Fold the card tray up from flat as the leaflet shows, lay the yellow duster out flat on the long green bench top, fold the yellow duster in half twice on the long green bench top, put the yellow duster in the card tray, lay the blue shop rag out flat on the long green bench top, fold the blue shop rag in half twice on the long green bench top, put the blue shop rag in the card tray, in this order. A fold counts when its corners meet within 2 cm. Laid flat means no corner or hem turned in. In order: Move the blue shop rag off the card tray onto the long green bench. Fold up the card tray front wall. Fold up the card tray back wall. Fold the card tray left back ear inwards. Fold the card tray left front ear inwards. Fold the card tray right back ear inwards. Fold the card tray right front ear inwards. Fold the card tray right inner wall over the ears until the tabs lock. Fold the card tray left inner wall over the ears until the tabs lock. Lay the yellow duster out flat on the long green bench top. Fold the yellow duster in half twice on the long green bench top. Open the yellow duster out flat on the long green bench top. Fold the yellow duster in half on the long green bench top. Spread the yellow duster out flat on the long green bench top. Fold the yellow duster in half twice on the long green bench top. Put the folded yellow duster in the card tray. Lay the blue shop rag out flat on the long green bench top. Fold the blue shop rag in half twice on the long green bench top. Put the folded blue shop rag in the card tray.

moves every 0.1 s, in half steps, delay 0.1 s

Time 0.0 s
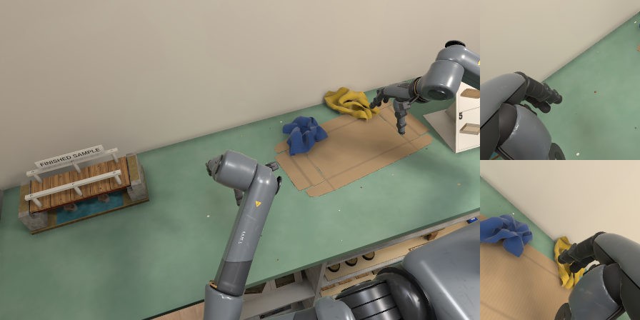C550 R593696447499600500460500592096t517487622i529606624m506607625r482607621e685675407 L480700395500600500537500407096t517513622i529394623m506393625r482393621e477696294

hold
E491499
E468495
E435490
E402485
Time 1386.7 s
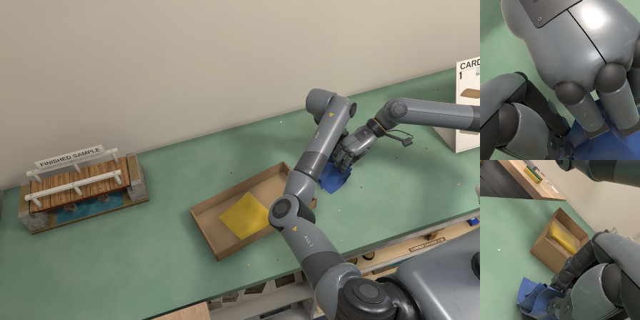C550 R566738436468595492418469451001t516537623i524554625m506556624r487552622e676684413 L556738452475595480418468452000t516465625i524450625m506449626r487452621e518701370

R526514511499500502500 L524514510499500502500
R524514510498500504500 L524514510498500504500
R524514510 L524516510
R526514511498500504500 L524516510498502504500
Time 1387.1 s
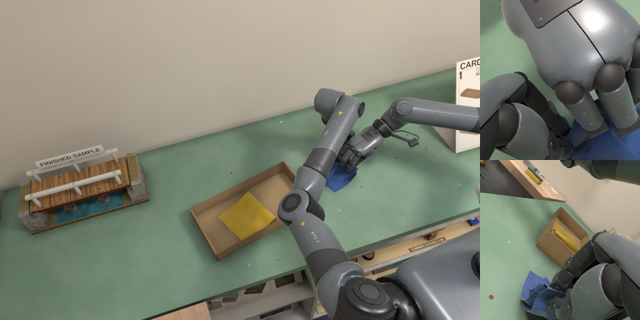C550 R571741439466594491419466451001t516537623i524554625m506556624r487552622e679686411 L561741454473594479419466453000t516465625i524450625m506449626r487452621e524699372

R526514511e509502495 L524514510
R524514510499500502500 L524514510499500502500
R522512509499500502500 L522512509499500502500
R520510508497500501500 L520510508499500502500
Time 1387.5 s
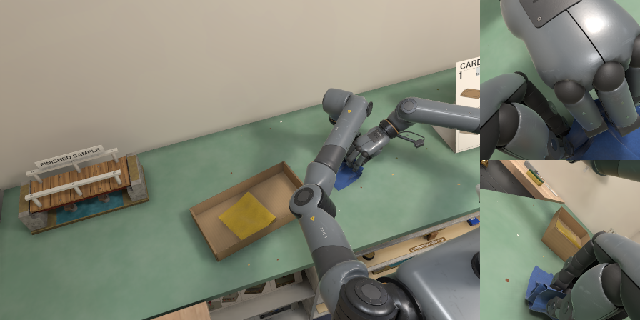C550 R577744441464593490420464452001t516537623i524554625m506556624r487552622e681687410 L566744457471593478419464453000t516465625i524450625m506449626r487452621e531698375

R517506507499500502500 L517508507
R511506505 L510506506501500503500
hold
R502500501 L500502500500500500500
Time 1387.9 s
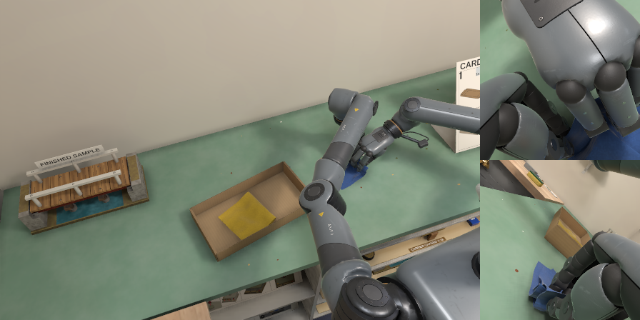C550 R580746443463592490421463452001t516537623i524554625m506556624r487552622e683688409 L570746458470593477420462454000t516465625i524450625m506449626r487452621e537696376

L500500500
hold
Lt503479493
Rt501509497i500495498m500499499r500500499 Lt502485495i500505498m500503498r500496500
Rt501499499i500504499m500505500r499508500 Lt501497498i501494500m500493499r499492500
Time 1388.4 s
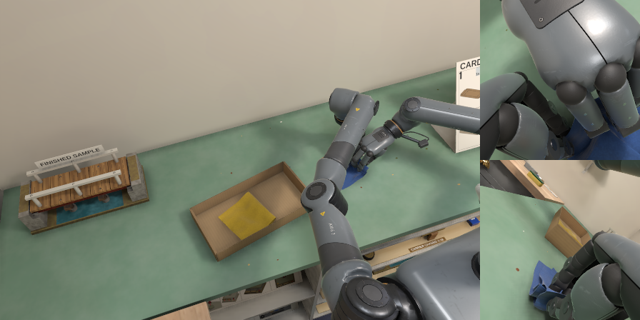C550 R580746443463592489421463452001t516537623i524554625m506556624r487552622e683689409 L570746458470593477420462454000t516465625i524450625m506449626r487452621e537695376

Rt500492501i501511500m500509501r499512499 Lt501506499i501492499m500487500r498481502
Rt500490501i501511500m500509501r499511499 Lt501508499i502484500m500487499r499486500
Rm500506500r499507499 Lt501509500i501487500
Rt500497500m500502500 Lt500504500i501493500m500497499
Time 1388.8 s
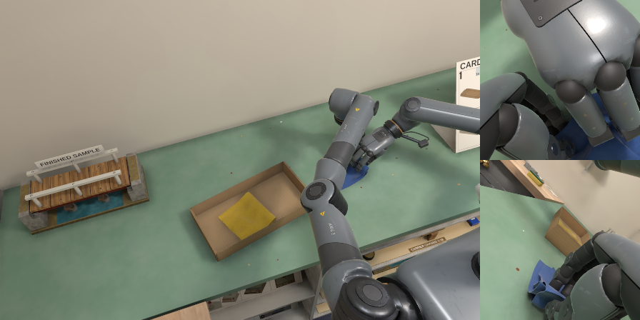C550 R580746443463592490421463452014t517532623i525562625m506563625r486562621e683688409 L570746459470592477420462454012t517468624i525441624m506437625r486437622e537695376

hold
Li500501500m500501500
hold
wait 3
R502494501 L504486502
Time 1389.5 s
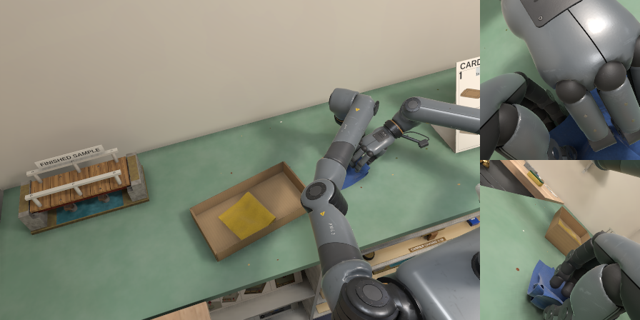C550 R580746443463592490421463452020t517529623i525566625m506565625r486565621e683688409 L570746459470593477420462454021t517472624i525435625m506435624r486435621e537695376

R504488502 L508470508501498498500
R506480500 L504454510507492494500
R509478499 L496446509510486491500
R507476499501500498500 L483454504514482486500
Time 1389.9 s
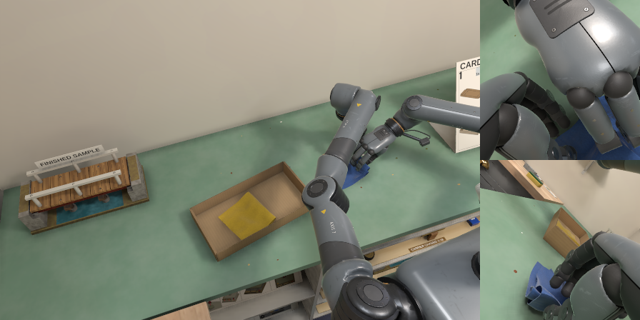C550 R581744443463592490421463452020t517529623i525566625m506565625r486565621e684687408 L571740460472593478420465451021t517472624i525435625m506435624r486435621e537693376

R507476499502500496500 L476466501518478484500e429528479
R508476497502500496500 L470474499518476484500
R509478495502500496500 L472476499518478484500
R510478496502500494500 L474478500518478484500
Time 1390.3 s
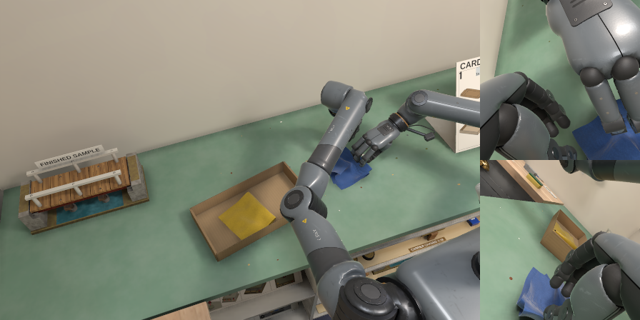C550 R583739443465593491420465452020t517529623i525566625m506565625r486565621e685684407 L567732461485598487426480435021t517472624i525435625m506435624r486435621e523698372

R510476496503500493500 L472478499518476484500
R508476492505500493500 L470482494514472486500
R507478488506500492500e509472495 L468488489510470491500
R507478488506500492500 L468492484504468495500
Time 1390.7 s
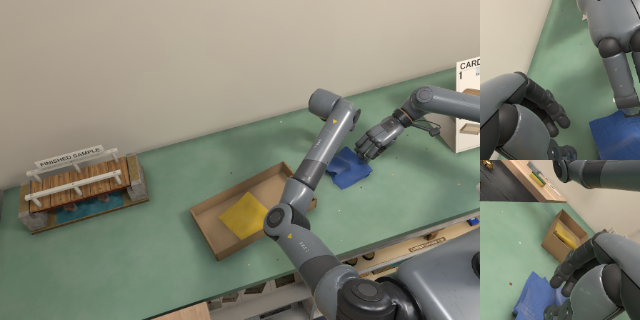C550 R585734442469595493418470451020t517529623i525566625m506565625r486565621e688680406 L562728461498600498438497421021t517472624i525435625m506435624r486435621e513706365

R506480490506500490500 L466498482501468498500
R505484489506500490500 L469500481500466500500
R501486487508502490500 L469500481500466500500
R499490487508502490500 L469500481500466500500
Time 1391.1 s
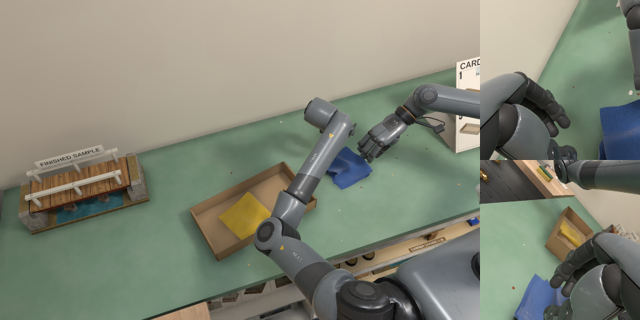C550 R587730439476597498416478450020t517529623i525566625m506565625r486565621e689675405 L555727457500600500460500408021t517472624i525435625m506435624r486435621e508711360

R496492488508502490500 L469500481500466500500
R493494491508502490500 L469500481499468502500
R493496491508504492500 L466500482497468501500
R491500490509504493500 L468500483498466499500
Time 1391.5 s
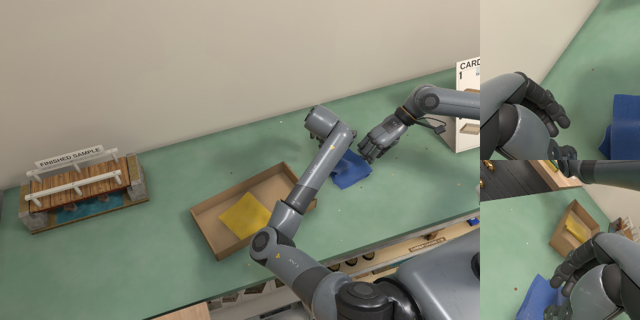C550 R586728437483598504414488450020t517529623i525566625m506565625r486565621e689672404 L548727453500600500484500401021t517472624i525435625m506435624r486435621e505715356

R493500491510504491500 L468500483500466500500
R493498491508502492500 L471500481499470502500
R493498491507502494500 L475500483499474502500
R494500493507502494500 L481500488500478500500
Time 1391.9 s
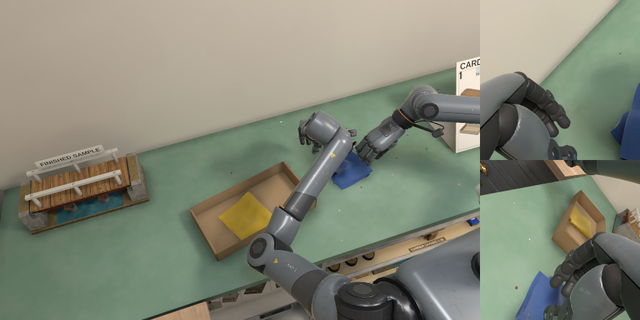C550 R585728435489599511412496452020t517529623i525566625m506565625r486565621e689671405 L541727449500600500509500400021t517472624i525435625m506435624r486435621e503717353

R497500497 L486500492500484500500
R499500497503500499500
L498500499
hold
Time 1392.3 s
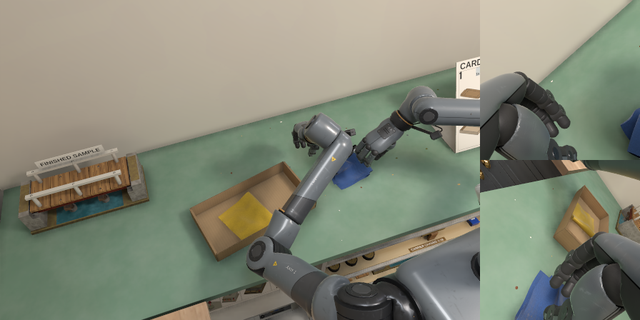C550 R584728435492599514412500453020t517529623i525566625m506565625r486565621e689670405 L538727447500600500520500402021t517472624i525435625m506435624r486435621e503718351

hold
Rt500498500i500502500m500499499
Rt500490502i501511502m500492494r500496498
Rt500476502i503526502m500482477r501483486
Rt500465499i503531500m500480462r502473464
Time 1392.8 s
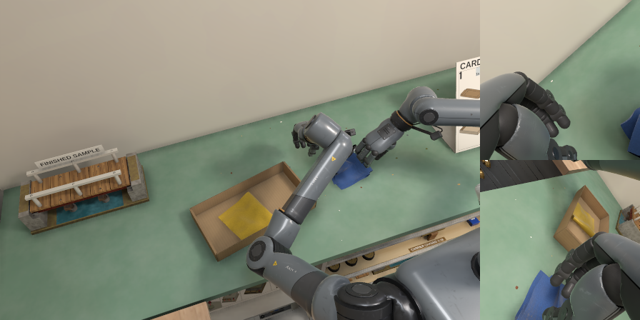C550 R584728435492599515412500453026t517523624i526572626m506560621r486563619e689670405 L538727447500600500520500402021t517472624i525435625m506435624r486435621e503718351

Rt501468497i503528497m500488464r501480453
Rm500495476
Rt500491498r500501484
Rm500499494r500500495
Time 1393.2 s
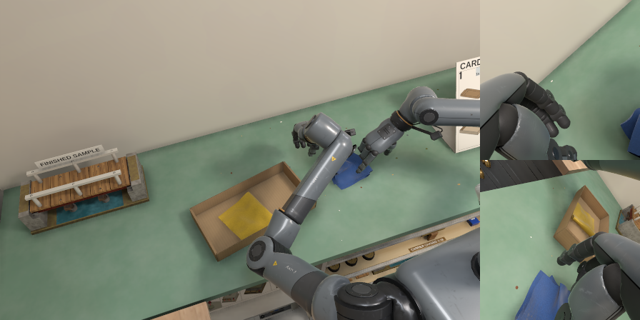C550 R584728435492599515412500453068t517489622i529604624m506543580r487539572e689670405 L538727447500600500520500402021t517472624i525435625m506435624r486435621e503718352

Rm500501496r500501496
R496502498t500505501i500495501m500501497 L502500501500502500500
R492504499504500500500t500510501i499489501 L506502502500510500500
R489508500507500499500t500510501i499489501 L511502505503520499500
